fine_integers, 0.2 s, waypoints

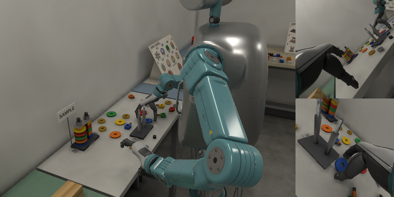R 353 -139 23, -8 15 -98, 99 12 -7, 68, tips 15 6 125, 21 88 126, 4 88 126. L 274 250 82, 55 -33 -77, -66 40 -64, 96, tips 15 12 123, 21 -106 124, 4 -106 125. Base. Camera -36 970 710, 30 -85 -44, -94 -33 0
35270,-13908,2286,-19767,-22213,-890,6754,1523,579,12476,2087,8818,12595,442,8850,12566,27382,24977,8184,-13162,23290,-8454,9600,1516,1199,12309,2120,-10568,12423,410,-10622,12529,0,0,0

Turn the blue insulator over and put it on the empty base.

35237,-13911,2137,-19685,-22324,-941,6771,1530,575,12476,2082,8840,12593,447,8872,12568,27402,24980,8273,-13335,23150,-8429,9600,1516,1196,12310,2121,-10564,12425,410,-10618,12530,-45,16,1
